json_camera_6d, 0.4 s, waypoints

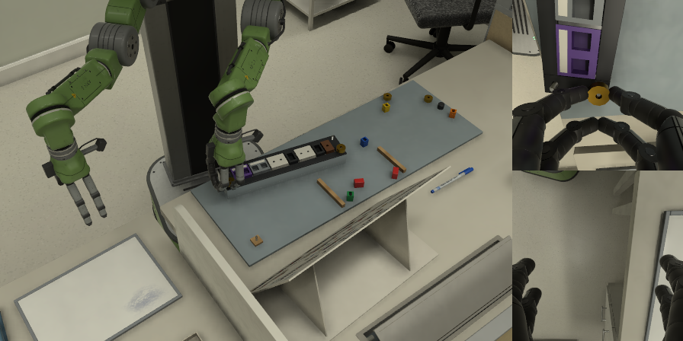R -404 59 1357, 2 67 74, 60 59 -55, 126, tips 18 -74 147, 18 74 147, -18 74 147, -18 -74 147. L -79 28 1413, -11 71 69, 45 66 -60, 18, tips 19 17 145, 18 -17 145, -18 -5 143, -18 7 143. Base. Camera 1129, -2 -67 -74
{"right": {"position": [-0.404, 0.059, 1.357], "rotation": [0.802, -0.452, 0.391, 0.597, 0.585, -0.549], "gripper": 0.126, "thumb": [0.018, -0.074, 0.147], "index": [0.018, 0.074, 0.147], "middle": [-0.018, 0.074, 0.147], "ring": [-0.018, -0.074, 0.147]}, "left": {"position": [-0.079, 0.028, 1.413], "rotation": [0.886, -0.250, 0.391, 0.452, 0.656, -0.604], "gripper": 0.018, "thumb": [0.019, 0.017, 0.145], "index": [0.018, -0.017, 0.145], "middle": [-0.018, -0.005, 0.143], "ring": [-0.018, 0.007, 0.143]}, "base": [0.000, 0.000, 0.000]}

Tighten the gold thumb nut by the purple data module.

{"right": {"position": [-0.404, 0.059, 1.357], "rotation": [0.802, -0.451, 0.391, 0.597, 0.586, -0.548], "gripper": 0.126, "thumb": [0.018, -0.074, 0.147], "index": [0.018, 0.074, 0.147], "middle": [-0.018, 0.074, 0.147], "ring": [-0.018, -0.074, 0.147]}, "left": {"position": [-0.081, 0.022, 1.418], "rotation": [0.993, 0.068, 0.100, 0.017, 0.742, -0.670], "gripper": 0.021, "thumb": [0.019, 0.019, 0.146], "index": [0.018, -0.018, 0.146], "middle": [-0.018, -0.006, 0.143], "ring": [-0.018, 0.008, 0.143]}, "base": [0.000, 0.000, 0.000]}
